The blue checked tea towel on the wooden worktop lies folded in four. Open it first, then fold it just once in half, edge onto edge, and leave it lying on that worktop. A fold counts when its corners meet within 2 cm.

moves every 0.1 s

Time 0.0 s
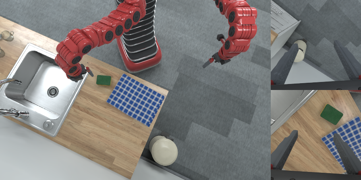C579 R434725312500600500594500534080e469663346 L610727331500600500594500534080e610665380

R500499501500500500473 L500499501
R499497495499499502500 L500499501
R496494484496499505500e503505493 Le499499496
R496490468493497509500e505507487
R496488454491495512500e507513483 Le501501498
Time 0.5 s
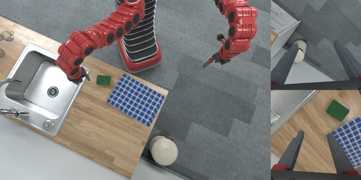C579 R432723305493600495593508535053e470664344 L610727331500600500594500534080e610665380

R502490444490493513500
R507492439489492513500
R515496437487491511500
R521499438487490509500
R528506442488489507500e517519484
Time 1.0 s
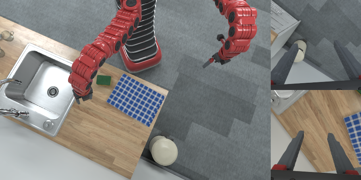C579 R436721281479596480586528543053e476666336 L610727331500600500594500534080e610665380

R534511446489489505500e515521485
R540518451490489502500
R544522456491489500500e516523489 Le500499499
R548525462491489498500e514528491 Le500499499
R551529469492490496500e514529494
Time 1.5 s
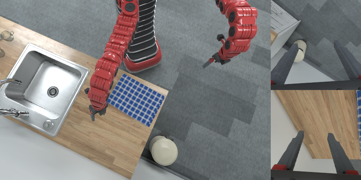C579 R456731258481591463576537553053e482676331 L610727331500600500594500534080e610664380

R553532475493490493500
R553533480494491492500
R555534486495491491500
R556536491496492490500
R556538496496493488500
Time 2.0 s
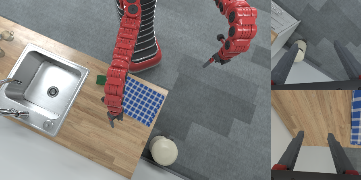C579 R479746250498590455573531560053e489686330 L610727331500600500594500534080e610665380

R555537499497494487500
R556537503497495486500
R555536506498495486500
R556538510499496485500
R554536511499497484500
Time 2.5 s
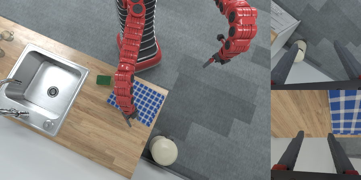C579 R503763251520586453574518565053e495696333 L610727331500600500594500534080e610665380

R553534514499497483500
R551531515499498484500
R543526515500499486500
R534519512500499489500
R522511509500499492500
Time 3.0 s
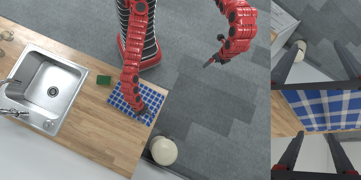C579 R523776257539580454575502567053e500702335 L610727331500600500594500534080e610665380

R510505505
hold
R500498501
hold
hold
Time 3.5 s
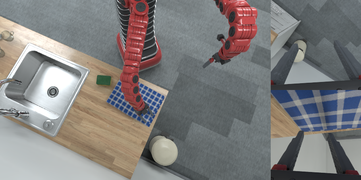C579 R525776257541579454574500567053e500703335 L610727331500600500594500534080e610665380

hold
hold
R499497502
hold
hold
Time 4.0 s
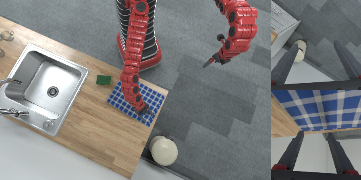C579 R525776257541579454574500567053e500703336 L610727331500600500594500534080e610665380

hold
R499499502
R499502500
R499506499
R499510498501501500500
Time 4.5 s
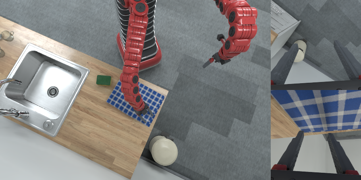C579 R525778257541579454574500567053e500704335 L610727331500600500594500534080e610665380

R500510499
R500508500
R501506501
R499503502
hold
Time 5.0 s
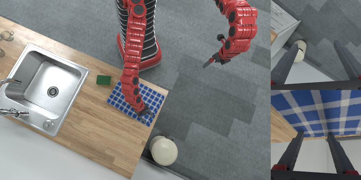C579 R525781256541579454575500566053e499707334 L610727331500600500594500534080e610665380

hold
R500499502
hold
hold
hold
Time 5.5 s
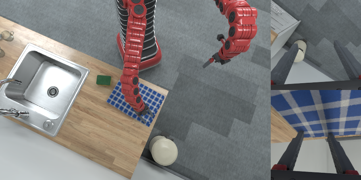C579 R525781256541579454575500566053e499707334 L610727331500600500594500534080e610665380

R500500502
hold
hold
hold
R500499502500500500490
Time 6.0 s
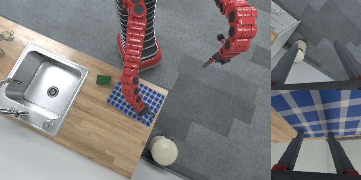C579 R525781256541579454575500566053e499708334 L610727331500600500594500534080e610665380

R499499501500500500490
R499499501500500500490
R499499501
hold
R500499502
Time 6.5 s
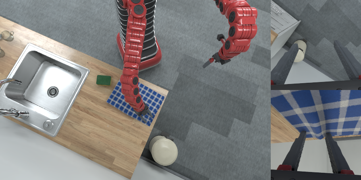C579 R525781256541579454575500566043e499708334 L610727331500600500594500534080e610665380

hold
hold
hold
R500499502500500500490
R500499502500500500490
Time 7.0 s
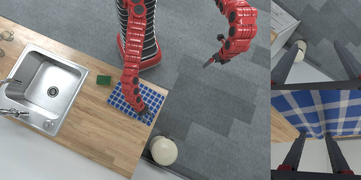C579 R525781256541579454575500566041e499708334 L610727331500600500594500534080e610665380

R500499501500500500490
R499499501500500500490
R499499501500500500490
R499499502500499500490
R500499502500500500490
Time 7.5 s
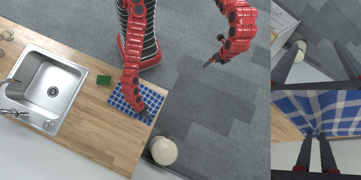C579 R525781256541579454575500567013e499708334 L610727331500600500594500534080e610665380

R500499502500500500492
R500499501500500500493
hold
R499499501500500500495
hold
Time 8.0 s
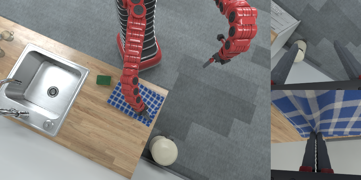C579 R525781256541579454575500566002e499708334 L610727331500600500594500534080e610665380

hold
hold
hold
hold
hold
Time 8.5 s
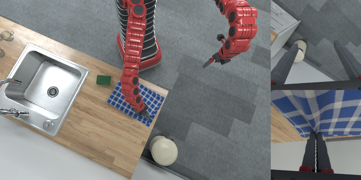C579 R525781256541579454575500566002e499708334 L610727331500600500594500534080e610665380

Re498511501
R499499501e496517503
Re494522506
Re492523505
Re491521505
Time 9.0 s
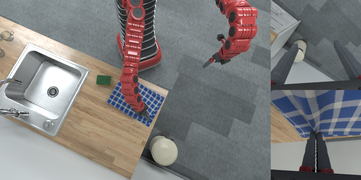C579 R525781256540579455575500566002e498714336 L610727331500600500594500534080e610665380

Re491517502
Re491514501
hold
Re493509500
R500499501e493510499
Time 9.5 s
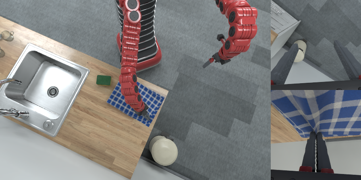C579 R525781256540579454575500566002e494721338 L610727331500600500594500534080e610664380

R500495502499500499500 L499497500499501501484
R501489503498500498500 L497493496496503504500
R502480503497500497500 L497488492493505507500
R503472504497500497500 L498482489490506509500
R504462505496501496500 L499477487488507510500
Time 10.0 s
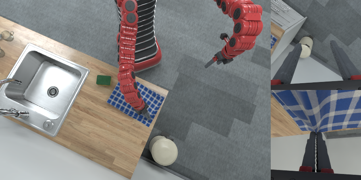C579 R525776257542577452575500566002e491725340 L609724328493600494595508529064e613666381

R504454506495501495500 L499475487487508510500
R505446508493501494500 L499474488486509510500
R506440509492501493500 L501472489485509510500
R507436510492501493500 L502471490485509509500
R506432510492501492500 L505469491484509508500
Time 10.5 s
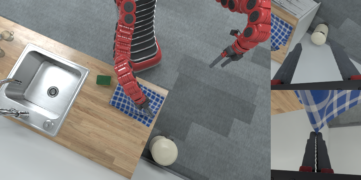C579 R528751261547567443577501564002e484724345 L610712322475593474595528511064e621667385

R507431509492500492500 L506468492484509507500
R506430509491501492500e493487499 L508467495483508506500e523487521
R506430509492501492500 L508467497483508505500
R507430510492501492500 L511466500483507504500
R508428510491501492500 L510465501482508504500
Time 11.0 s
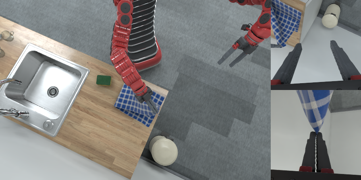C579 R531724265552556435578500563002e481717345 L613699320465583457593536493064e631665392

R508431509491501493500 L511466502482508503500
R510430509491501493500 L513467504482507502500
R511431508491501492500e496468500 L513465507482507500500e518494525
R513431509490502492500e495477502 L514466509482507499500e518492528
R514430510489503492500 L514466512482507498500e517492530
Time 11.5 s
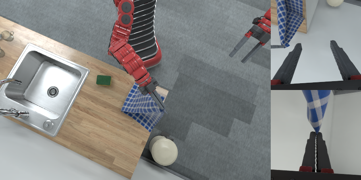C579 R536692268556539427579500561002e480705344 L619683322457567440590532471064e639665401

R515430511489503492500e513473498 L513467515482506498500e517502524
R516432508490503493500 L514468515482506497500e516503525
R517433507490503492500 L514469516482506497500e515504524
R519432509489503492500 L514472519483506495500
R522435511488504492500 L513476521483505494500
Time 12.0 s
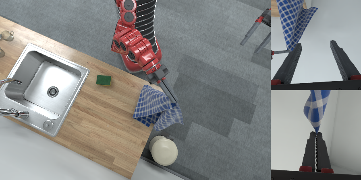C579 R544662272556520420582500557002e486692344 L626669329454552428588517456064e645666412

R527438514488504492500 L511473522483505493500
R532443518488504492500 L509477520485505494500
R538447522490504493500 L506481518488504495500e508502518
R544456525492504494500 L503487513492503496500
R549464528494504496500 L501493508
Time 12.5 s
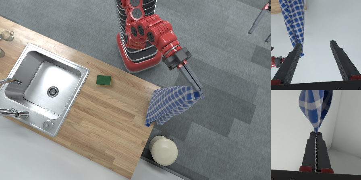C579 R558641279553504415585500553002e504684347 L630661336454541421587501450064e649670420

R552473530495503497500 L499498503
R553480531496503498500 L499499500499500500500
R553486532496503498500
R552488532496503498500
R549490530496503498500
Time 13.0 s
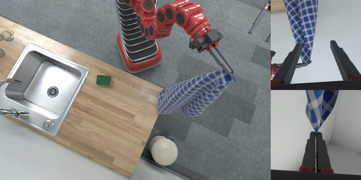C579 R584632293549496413587500550002e532681359 L630661336454540421586500450064e649670420

R544491527497503498500
R537493523497503498500 L497498501
R530494519
R523496515498502499500
R516496512
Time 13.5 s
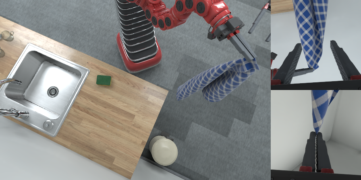C579 R599630302547492412588500547002e551681373 L630661336454540421586500450064e649670420

R510497508
hold
hold
hold
hold
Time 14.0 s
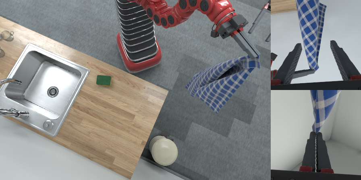C579 R602630303546492412589500546002e554681376 L630661336454540421586500450064e649670420

R498499501
R497499501 L498498502
L497497502
R496499500
hold
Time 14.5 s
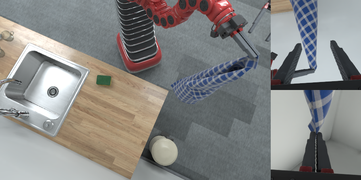C579 R601630303546492412589500546002e554681375 L629660337454540421586500450064e649670420

hold
hold
hold
hold
hold
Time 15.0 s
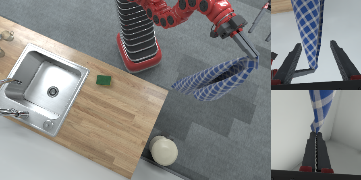C579 R601630303546492412589500546002e553681375 L629660337454540421586500450064e649670420

hold
hold
hold
hold
hold
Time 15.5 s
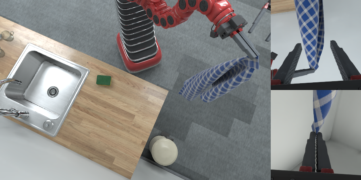C579 R601630303546492412589500546002e553681375 L629660337454540421586500450064e649670420

hold
hold
hold
hold
hold
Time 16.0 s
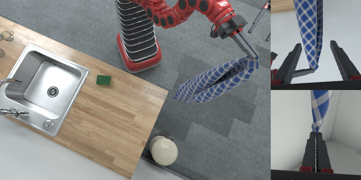C579 R601630303546492412589500546002e553681375 L629660337454540421586500450064e649670420

hold
hold
hold
hold
hold
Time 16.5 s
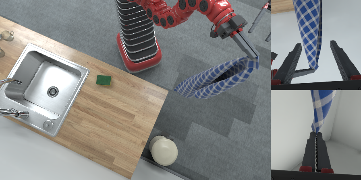C579 R601630303546492412589500546002e553681375 L629660337454540421586500450064e649670420

hold
hold
hold
hold
hold
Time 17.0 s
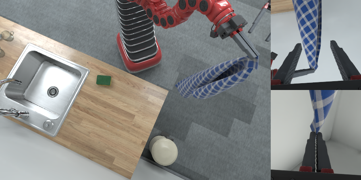C579 R601630303546492412589500546002e553681375 L629660337454540421586500450064e649670420

hold
hold
hold
hold
hold
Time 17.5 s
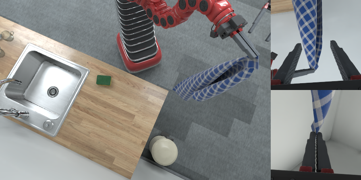C579 R601630303546492412589500546002e553681375 L629660337454540421586500450064e649670420

hold
hold
hold
hold
hold
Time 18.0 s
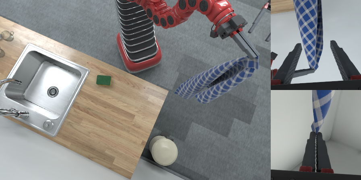C579 R601630303546492412589500546002e553681375 L629660337454540421586500450064e649670420

hold
hold
hold
hold
hold
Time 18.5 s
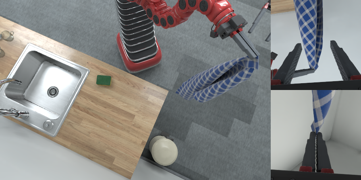C579 R601630303546492412589500546002e553681375 L629660337454540421586500450064e649670420

hold
hold
hold
hold
hold
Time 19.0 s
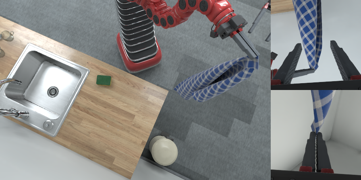C579 R601630303546492412589500546002e553681375 L629660337454540421586500450064e649670420

hold
hold
hold
hold
hold
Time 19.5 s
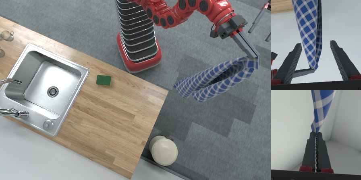C579 R601630303546492412589500546002e553681375 L629660337454540421586500450064e649670420

hold
hold
hold
hold
hold
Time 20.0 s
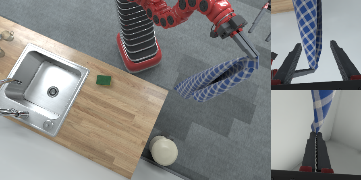C579 R601630303546492412589500546002e553681375 L629660337454540421586500450064e649670420

hold
hold
hold
hold
hold
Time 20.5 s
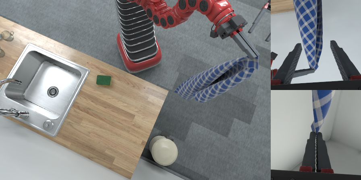C579 R601630303546492412589500546002e553681375 L629660337454540421586500450064e649670420

hold
hold
hold
hold
hold
